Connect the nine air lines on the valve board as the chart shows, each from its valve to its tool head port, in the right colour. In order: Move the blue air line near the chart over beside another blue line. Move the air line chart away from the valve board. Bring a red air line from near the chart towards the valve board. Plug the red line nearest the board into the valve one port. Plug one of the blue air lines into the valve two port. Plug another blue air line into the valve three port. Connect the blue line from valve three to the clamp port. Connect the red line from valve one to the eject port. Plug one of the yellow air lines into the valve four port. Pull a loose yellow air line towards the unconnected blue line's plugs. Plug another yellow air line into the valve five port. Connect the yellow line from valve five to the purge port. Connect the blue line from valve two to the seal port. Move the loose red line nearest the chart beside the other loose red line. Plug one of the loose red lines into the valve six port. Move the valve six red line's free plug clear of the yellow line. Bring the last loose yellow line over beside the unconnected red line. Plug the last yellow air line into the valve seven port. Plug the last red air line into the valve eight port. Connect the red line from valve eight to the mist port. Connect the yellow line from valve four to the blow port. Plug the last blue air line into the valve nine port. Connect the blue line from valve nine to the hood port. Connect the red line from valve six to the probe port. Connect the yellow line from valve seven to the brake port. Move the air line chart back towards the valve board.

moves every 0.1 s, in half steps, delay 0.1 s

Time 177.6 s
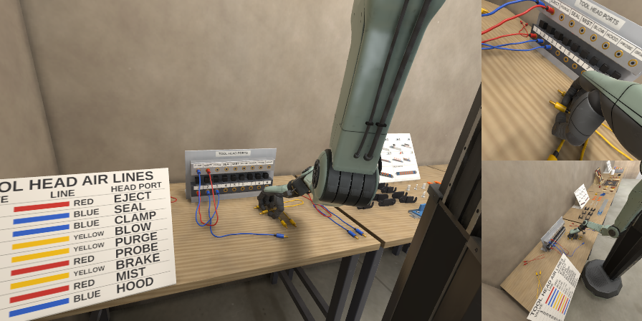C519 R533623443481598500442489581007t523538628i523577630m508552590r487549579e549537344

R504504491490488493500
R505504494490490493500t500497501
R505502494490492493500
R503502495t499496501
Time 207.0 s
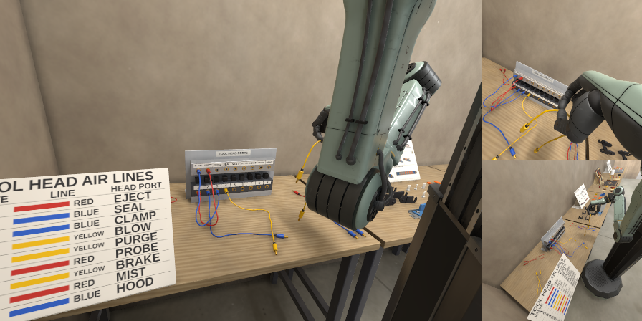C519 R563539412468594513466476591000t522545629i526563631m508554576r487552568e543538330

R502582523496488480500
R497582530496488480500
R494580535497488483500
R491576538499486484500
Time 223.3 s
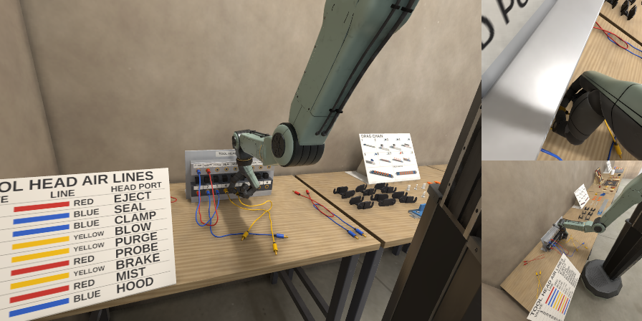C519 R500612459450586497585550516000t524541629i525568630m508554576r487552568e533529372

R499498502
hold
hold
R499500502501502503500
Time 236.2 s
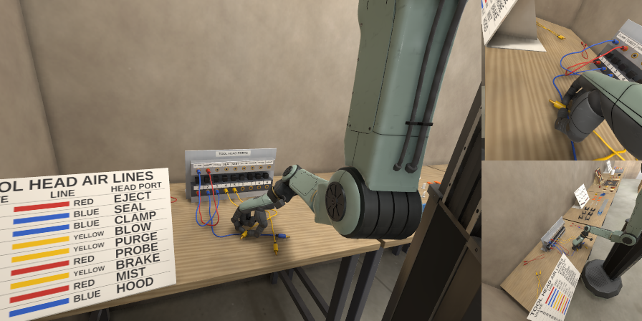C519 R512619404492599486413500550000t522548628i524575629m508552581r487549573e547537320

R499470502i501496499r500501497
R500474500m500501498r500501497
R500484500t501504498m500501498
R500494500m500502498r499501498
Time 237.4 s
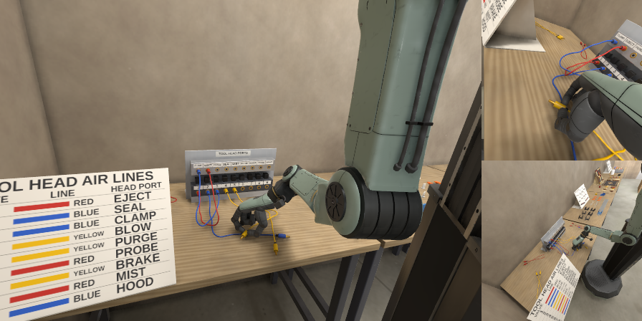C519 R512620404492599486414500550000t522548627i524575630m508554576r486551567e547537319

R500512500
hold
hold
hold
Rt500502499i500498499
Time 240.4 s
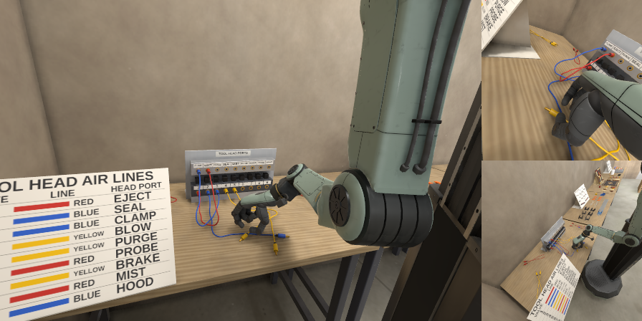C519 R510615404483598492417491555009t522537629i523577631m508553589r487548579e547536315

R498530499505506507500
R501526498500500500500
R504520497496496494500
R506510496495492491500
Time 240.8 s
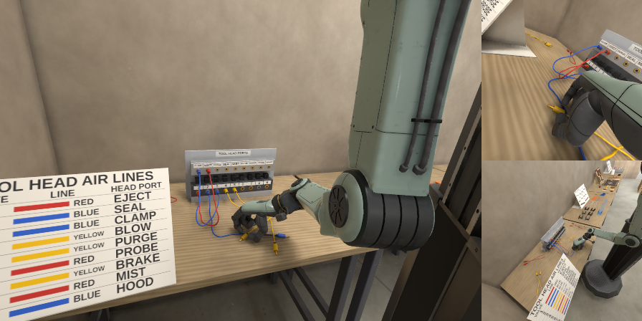C519 R509621404478597497421484559009t522537629i523577631m508553589r487548579e546536314

R507504495494488490500
R507502495492488489500
R507502495492490489500t500498501
R507502495494490490500
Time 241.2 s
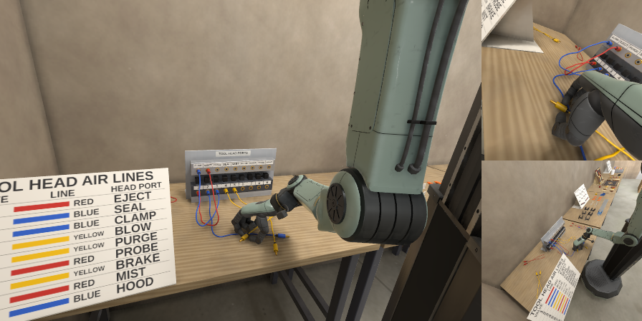C519 R511623403485598491415492553008t522537628i523577631m508553589r487548579e547537317

R509502495495490491500
hold
hold
R500500500498500499500
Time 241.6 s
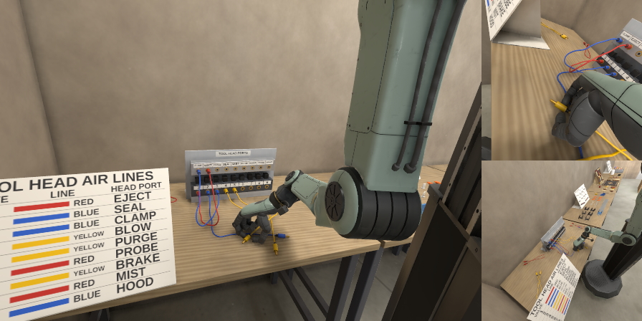C519 R513623402492599487412499548009t522537628i523577631m508553589r487548579e547537319

hold
Rt499498501
hold
Rt500502500i501497500
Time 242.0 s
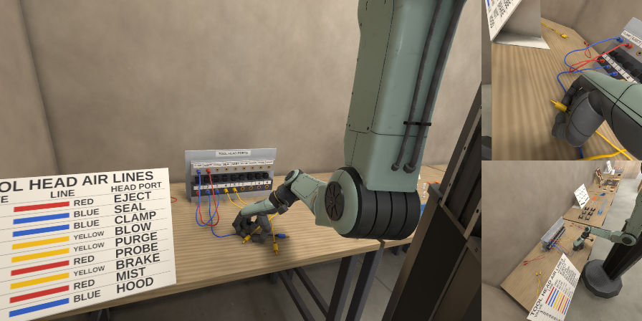C519 R513623402492599486412500548009t522536629i523577631m508553589r487548579e547537320

Rt500505500i501495500
hold
Ri500495500
Ri500495500
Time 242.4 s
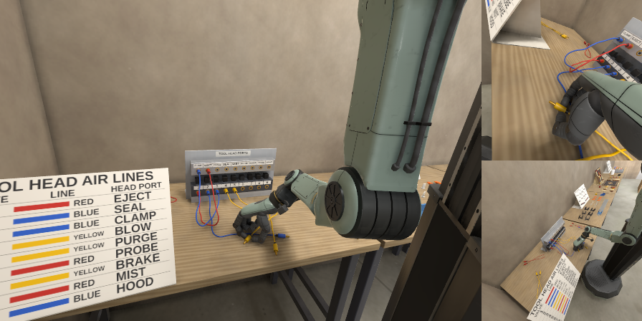C519 R513623402492599486412500548004t522540629i524572631m508553589r487548579e547537320

Ri500499500
Rt500498499i500499499
Rt501501498i501497498m500500497r500501498
Rt501503498i501495497m500500496r500500496
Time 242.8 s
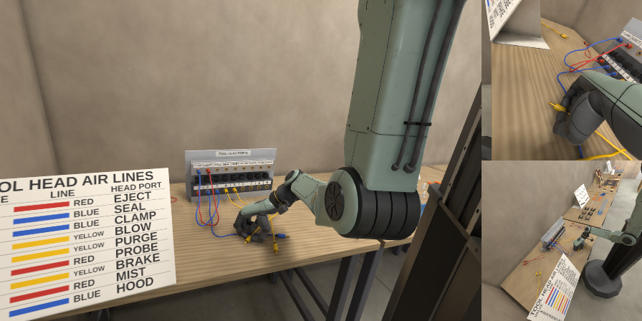C519 R513623402492599486412500548003t522540629i524570631m508553589r487548579e547537320

hold
R500498500t500506498i500495498m500500496r500500497
R498492499m500500496r500500497
R498486499i501495499r500500497
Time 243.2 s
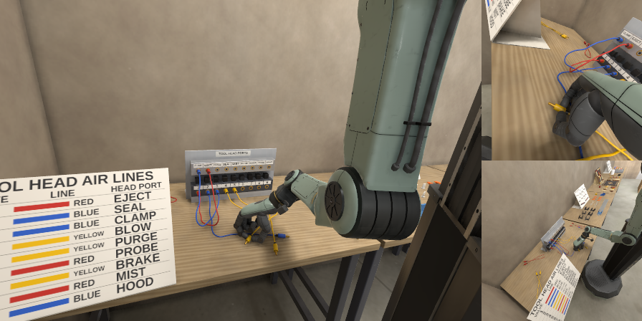C519 R513623402492599486412500548001t523540628i525568630m508553585r487548575e547537320

R500478500m500500496r500501497
R500472500i501494498m500500496r500501497
R500470500t501506498r500501497
R500470500m500500497r500501497
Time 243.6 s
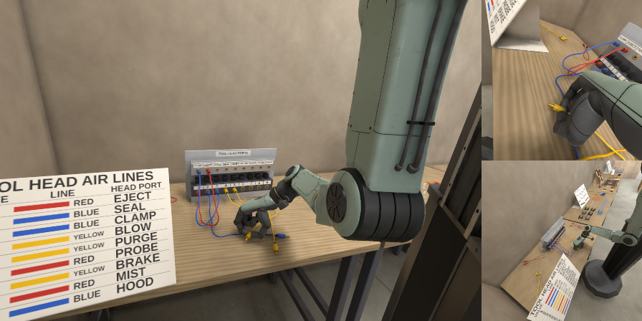C519 R513618402492599486412500548001t522541628i525568631m508553580r487549572e547537318

R500474500
R500484500m500501498r500501498
R500494500
R500498500
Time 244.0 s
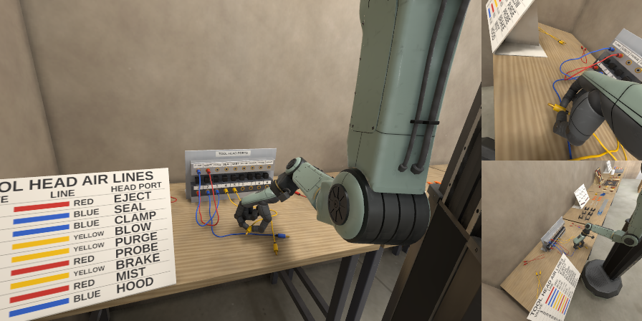C519 R513613402492599486412500548001t522541628i524568631m508553577r487550569e547537316

hold
hold
R497486505498510499500
R494470513494520499500
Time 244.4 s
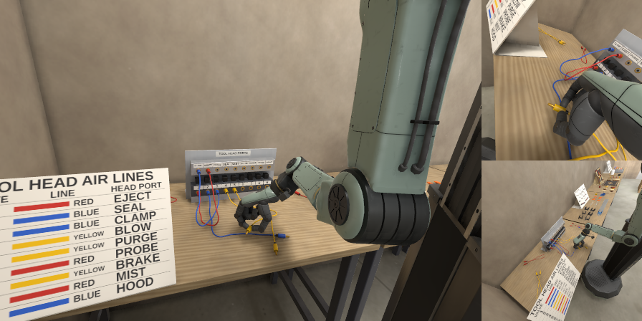C519 R513612402492599486413500549001t522541628i524568631m508554576r487551568e547537316

R490456522490532497500
R483448530487542496500
R477446538484546497500
R474448545486546498500
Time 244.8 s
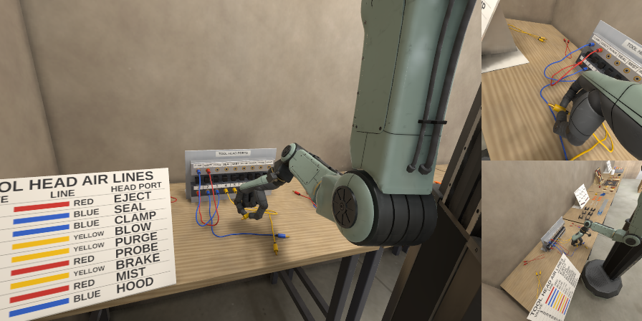C519 R510602407490597479429507570001t522541628i524568631m508554576r487551568e548536316

R473450547487546496500
R471454546487546496500
R470454550488548497500
R468454549488550497500
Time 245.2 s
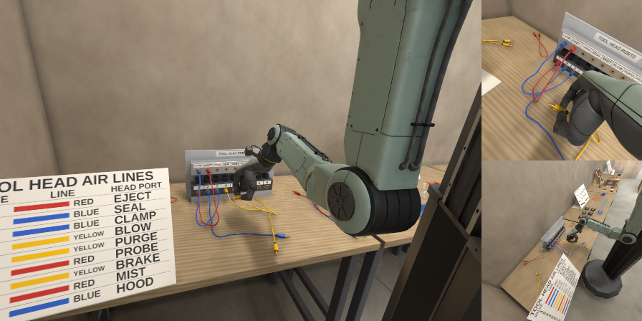C519 R503591418484595474459518589001t522541628i524568631m508554576r487551568e549537323

R468454549488550497500
R465454550489552495500
R464454552489554495500
R465454550489552495500
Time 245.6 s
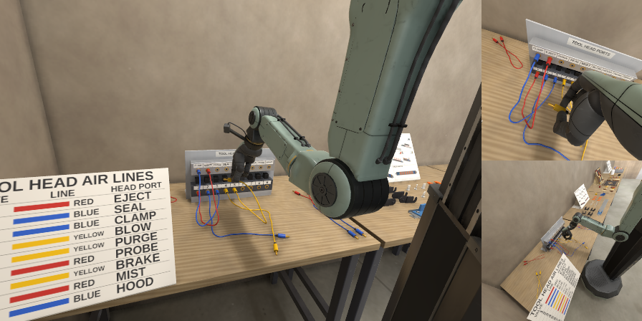C519 R496581429477593473497527596001t522541628i524568631m508554576r487551568e547538335

R465456545491550496500
R467460542491548496500
R473466534494540495500
R481474526495530496500
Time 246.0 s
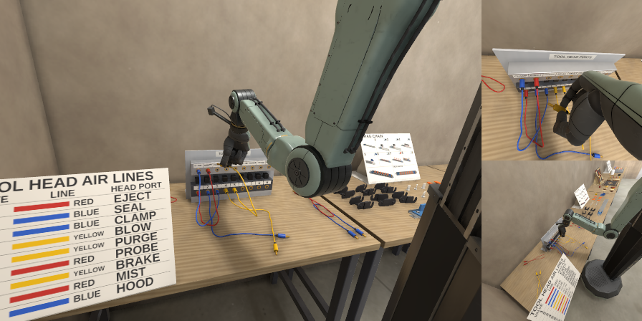C519 R488571439470593477534533588001t522541628i524568631m508554576r487551568e539536350

R489486514496518498500
R496494505
hold
hold
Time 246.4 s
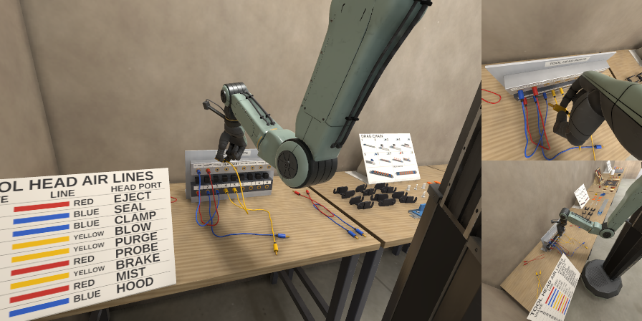C519 R486569441469593479544534583001t522541628i524568631m508554576r487551568e534535356

hold
hold
Rt501505499i501494497r500501500
hold
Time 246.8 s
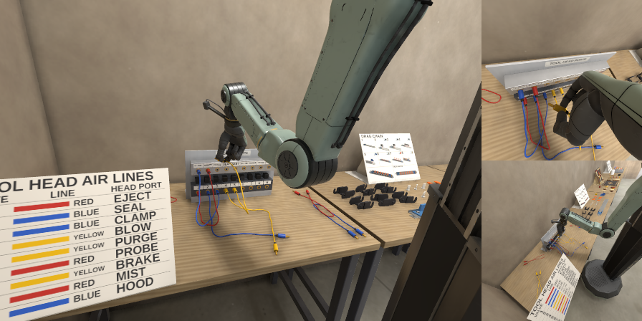C519 R486569441469593479544534583001t522541628i524568631m508554576r487551568e534535356

hold
hold
hold
hold
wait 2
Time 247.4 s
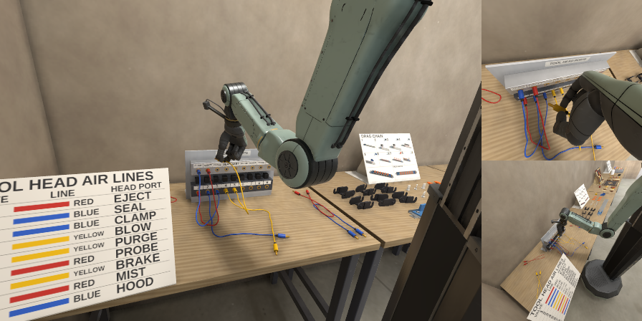C519 R486569441469593479544534583001t522541629i524568631m508554576r487552568e534535356

R500506504500508500500
R498514508498518499500
R498522513498528499500
R498530517498536499500
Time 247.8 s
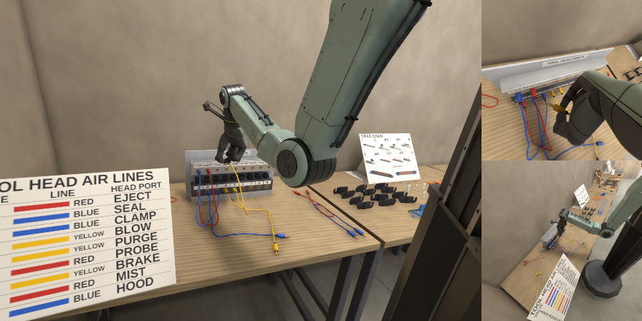C519 R486571443467592481552535578001t522541629i524568631m508554576r487552568e534535356

R496534518496542498500
R496536518496546498500
R496538518497548496500
R495536520499548497500
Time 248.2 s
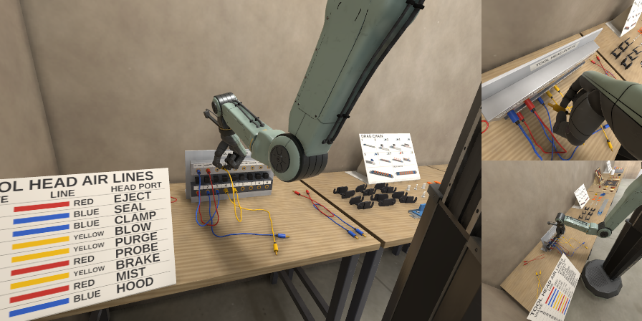C519 R485579447463592490575536556001t522541629i524568631m508554576r487552568e531533360

R490532517499546497500
R487528514499542497500
R489520510499534497500
R492512507498524499500
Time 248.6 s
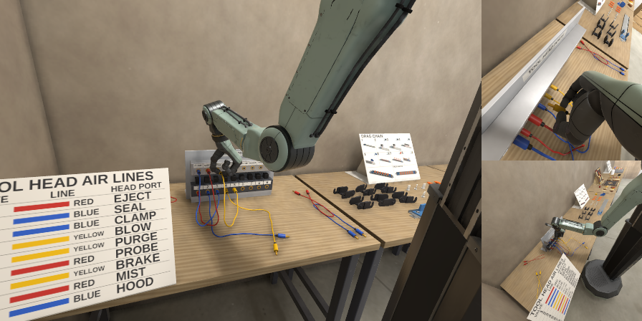C519 R483586451464593502590535527001t522541629i524568631m508554576r487552568e525530366

R493506510500512500500
R497502512500504500500
hold
R499500502
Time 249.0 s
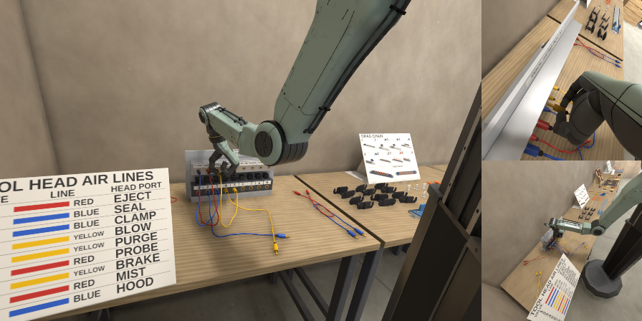C519 R481587454464593505592535519001t522541629i524568631m508554576r487552568e523528369

hold
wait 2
Rt502506498
hold
R500498500
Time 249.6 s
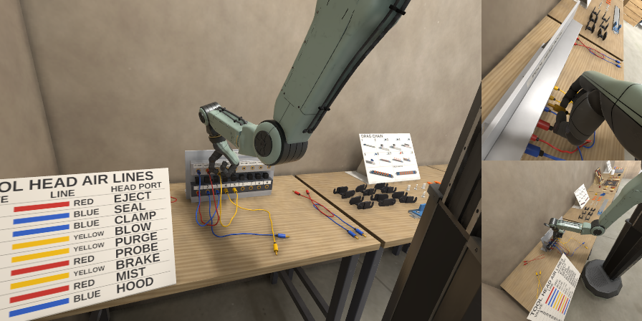C519 R481587454464593504592535520001t522541629i524568631m508554576r487552568e522528370

R499498502
R497498505
R498500508
R498500508
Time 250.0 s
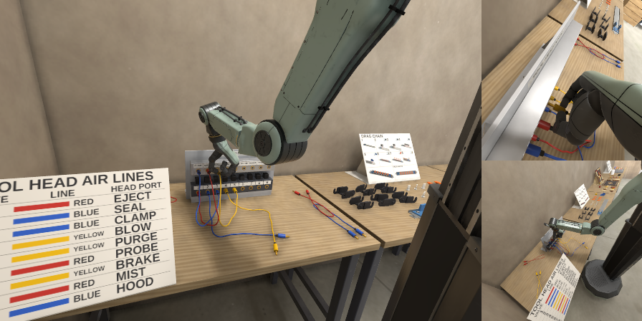C519 R481587454464593504592535520001t523541629i524568631m508554576r487552568e522528370

R497500505
R498498504
hold
hold
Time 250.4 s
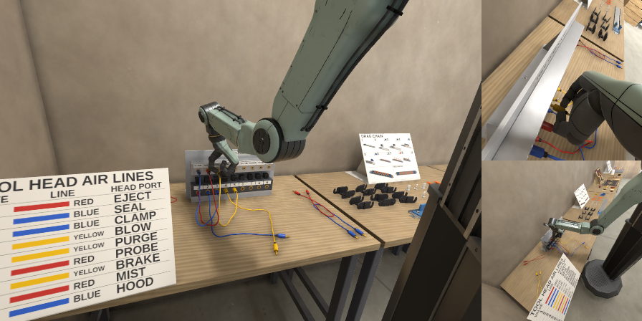C519 R481587456464593504592535520001t523541629i524568631m508554576r487552568e522527371

hold
R498500504t502510495i502490494m500500501r500500501
R497500505500498500500t503517491i504484490r500499501
R497498507t503520489i504482488
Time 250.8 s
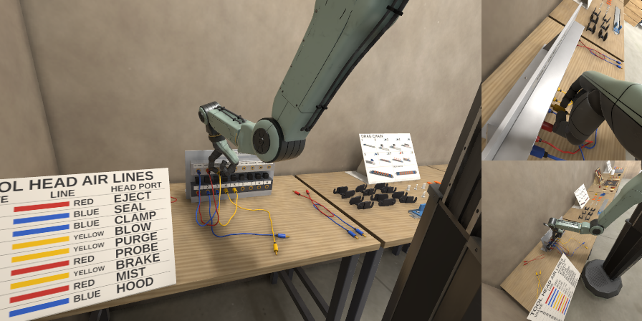C519 R481587456464593504592534520001t523541629i525567631m508554576r487552568e521527372

R497498507502496501500t503520490i504481488r500500499
R496500509m500500499
R495500511502498501500
R495498511
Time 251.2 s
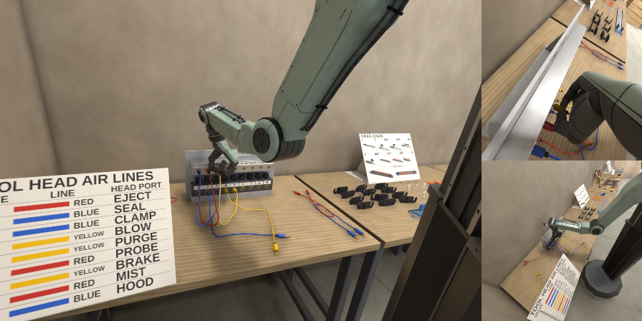C519 R480587457464593504591535522000t523543628i525567630m508554577r487551568e521527372

R494498508
R493498510
R492498512
R491498514
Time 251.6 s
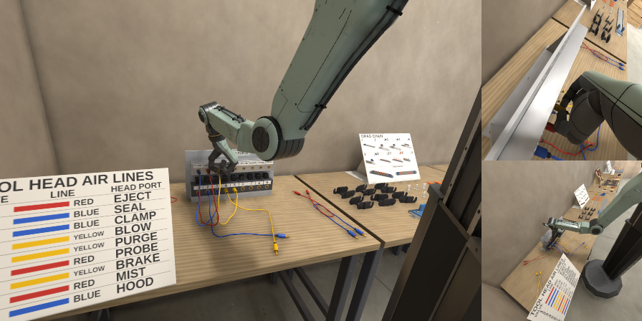C519 R480587457464593504591535522000t522543628i525568631m508554576r487551567e521526373

R490498515
R491496518
R491496518
R490498515
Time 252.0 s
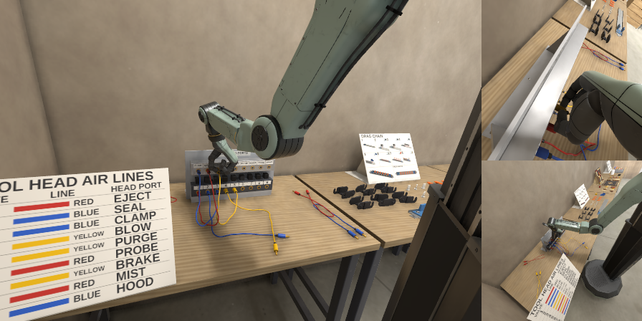C519 R480587458464593504591535522000t522543628i525568631m508554576r487551567e520526373

hold
hold
hold
R496498505t502509496i502489494
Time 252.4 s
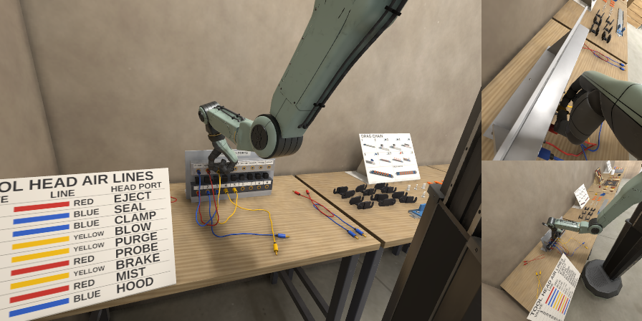C519 R480587459464593504591535522000t522543628i525568631m508554576r487551567e520526374

R501500498t499500500i500499500
R501500498t500499500i500501500
hold
Rt500500499i500500499
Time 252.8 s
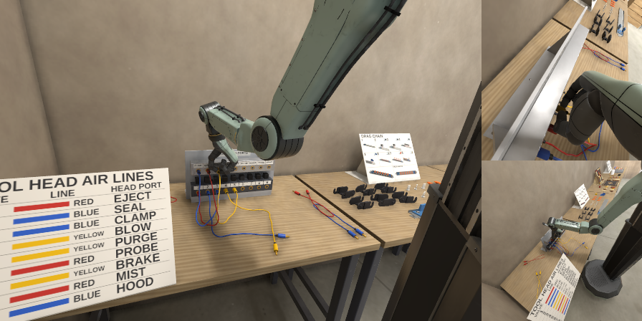C519 R480587459463593505591535522001t522541629i524569631m508554576r487551567e521526373

Rt500499499i500500499
Rt500495500i500504499m500500501r500500501
R501498498t500493500i499508499m500499506r500498506
R508484493t500494501i499508500m500498509r500499506
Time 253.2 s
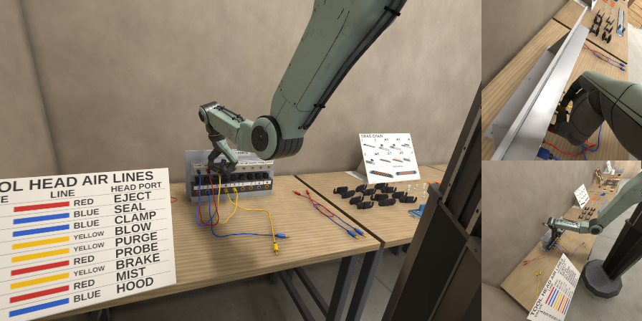C519 R480587459463593504591535522004t522540628i524571630m508554576r487551568e521526373

R515470487t500498500i499503500m500498509r500499506
R523462480500498500500t500501501m499500507r500499506
R529462472502498501500m499501505r500499505
R540466455504496500500r500499504
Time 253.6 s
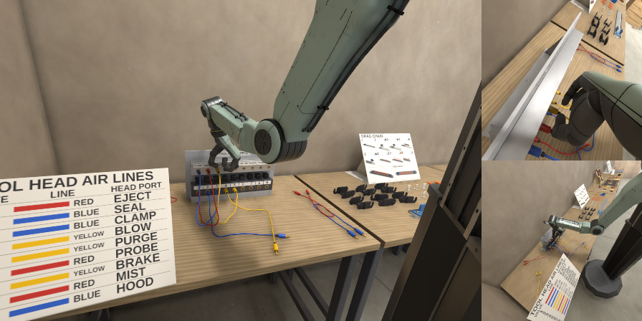C519 R483581456463593504591535523010t522535628i523577630m508552586r487550575e523528370

R547472438504496500500
R540478444504496500500
R529486458r500500501
R515494478
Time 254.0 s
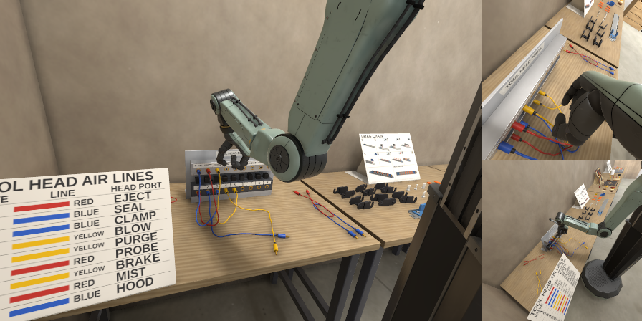C519 R492574445463593507590534527010t522536629i523577630m508553589r487549579e531534358

hold
hold
hold
R506504492501488503500
